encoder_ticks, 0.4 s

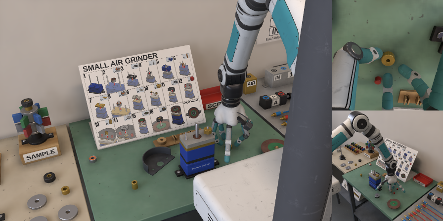R joints 13 53 100 0 27 -51, 574 -115 33, 0 0 -100, 78 63 0, 37, tips 0 -27 146, 112 -37 130, 16 21 146, -16 21 146, -112 -37 130. Torso joints 830. Base. Camera -272 417 775, 80 -29 -53, -37 -93 -5
2191,2651,3185,2046,2354,1466,37,0,-27,146,112,-37,130,16,21,146,-16,21,146,-112,-37,130,830,0,0,2048

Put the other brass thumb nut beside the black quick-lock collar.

2172,2510,3256,2046,2425,1485,38,0,-27,146,113,-37,129,16,22,146,-15,21,146,-113,-37,129,830,0,0,2048
